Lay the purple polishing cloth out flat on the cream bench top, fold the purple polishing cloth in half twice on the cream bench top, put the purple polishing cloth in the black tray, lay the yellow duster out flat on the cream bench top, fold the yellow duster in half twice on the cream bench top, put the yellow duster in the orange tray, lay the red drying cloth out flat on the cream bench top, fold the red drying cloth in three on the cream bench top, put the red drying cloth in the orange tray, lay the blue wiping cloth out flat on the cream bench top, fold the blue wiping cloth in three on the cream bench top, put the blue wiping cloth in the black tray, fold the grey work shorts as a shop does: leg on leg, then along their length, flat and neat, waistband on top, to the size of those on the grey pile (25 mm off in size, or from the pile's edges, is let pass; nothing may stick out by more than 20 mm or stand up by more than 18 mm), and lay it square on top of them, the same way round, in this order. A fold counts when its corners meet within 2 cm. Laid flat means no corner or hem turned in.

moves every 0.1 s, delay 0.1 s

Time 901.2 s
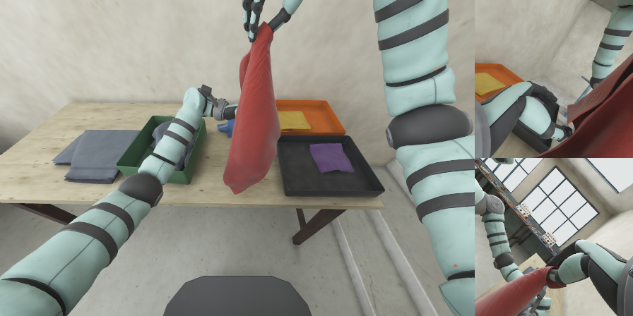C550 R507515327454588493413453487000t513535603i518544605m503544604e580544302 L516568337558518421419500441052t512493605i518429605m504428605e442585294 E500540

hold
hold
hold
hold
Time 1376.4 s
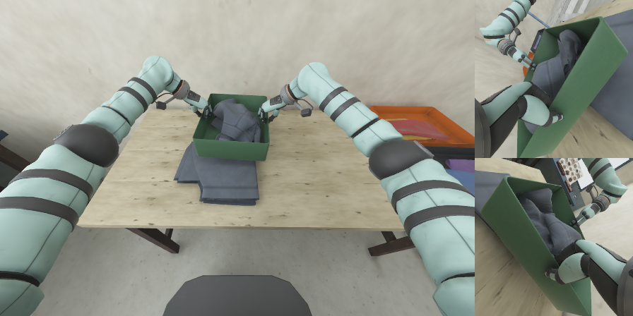C550 R528593374503597525400501509000t513535604i517545605m504546604e582562299 L467592379502596526400500510000t512466604i518457606m503456606e427555302 E500540

hold
hold
B500501500
B500503500
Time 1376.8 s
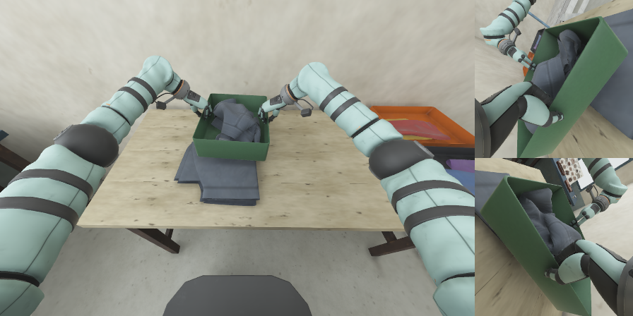C550 R528593374503597525400501509000t513535604i517545605m504546604e582562299 L467592379502596526400500510000t512466604i518457606m503456606e427555302 E500540

B501505500
B501507500
B501508500
B501507500
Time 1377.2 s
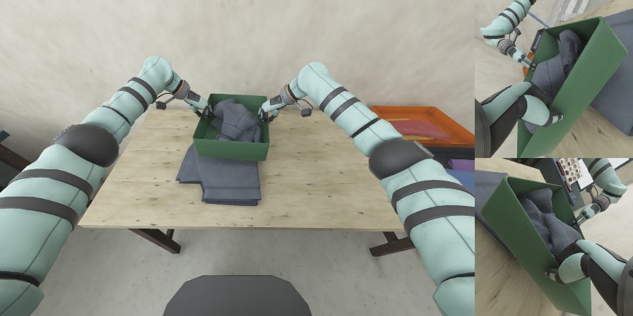C550 R528593374503597525400501509000t513535604i517545605m504546604e581562299 L467593379502596526400500510000t512466604i518457606m503456606e427555302 E500540

B501506500
hold
hold
hold
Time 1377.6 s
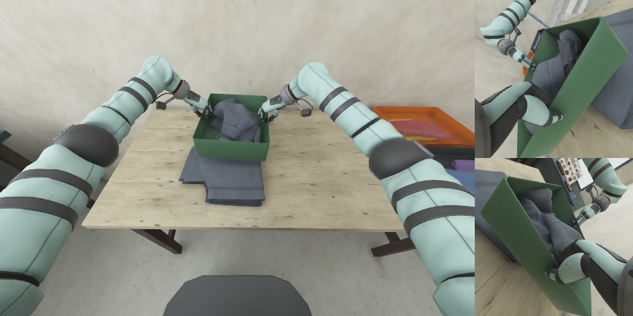C550 R528593374503597525400501509000t513535604i517545605m504546604e582562299 L467593379502596526400500510000t512466604i518457606m503456606e428555302 E500540

B500501500
hold
B500501499
B500502500
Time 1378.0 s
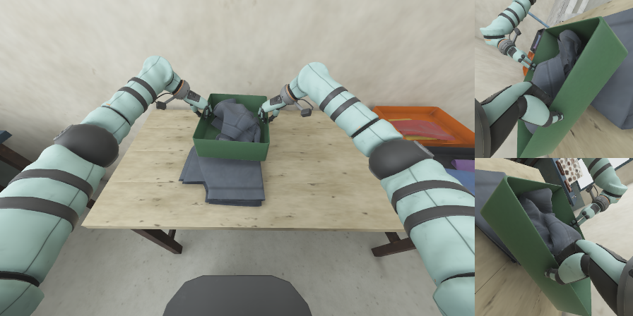C550 R528593374503597525400501509000t513535604i517545605m504546604e582562299 L467592379502596526400500510000t512466604i518457606m503456606e427555302 E500540

B500503500
B501503500
B501503500
B500503500
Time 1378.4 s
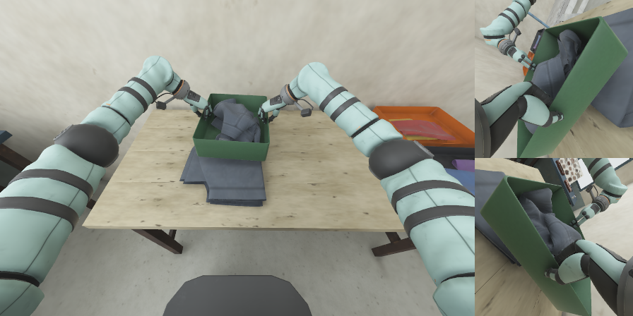C550 R528593374503597525400501509000t513535604i517545605m504546604e582562299 L467592379502596526400500510000t512466604i518457606m503456606e427555302 E500540

B500503500
B500503500
B501504500
B501504500
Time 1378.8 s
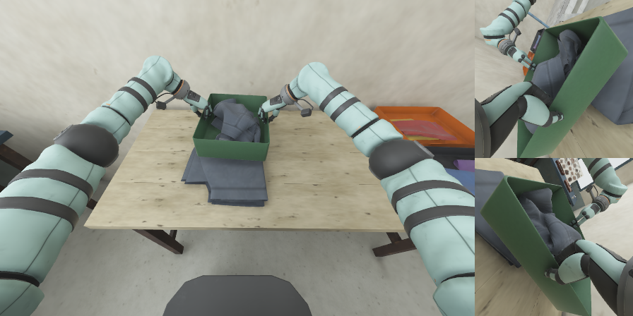C550 R528593374503597525400501509000t513535604i517545605m504546604e582562299 L467592379502596526400500510000t512466604i518457606m503456606e427555302 E500540

B500504500
B500505500
B501505500
B501505500
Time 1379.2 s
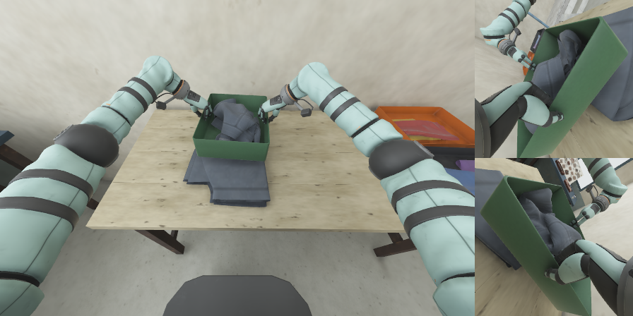C550 R528593374503597525400501509000t513535604i517545605m504546604e581562299 L467593379502596526400500510000t512466604i518457606m503456606e427555302 E500540

B501505500
B501505499
B500505499
B500505500
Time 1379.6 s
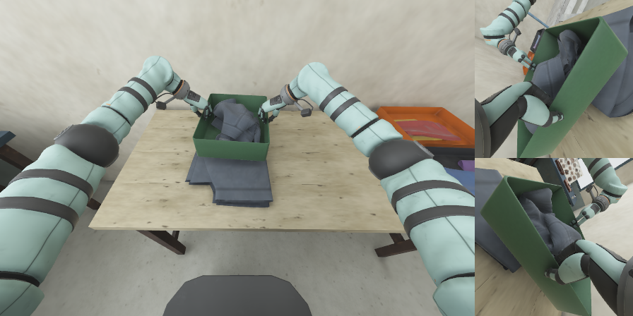C550 R528593374503597525400501509000t513535604i517545605m504546604e582562299 L467593379502596526400500510000t512466604i518457606m503456606e427555302 E500540

B501505500
B501505500
B501506500
B501506500
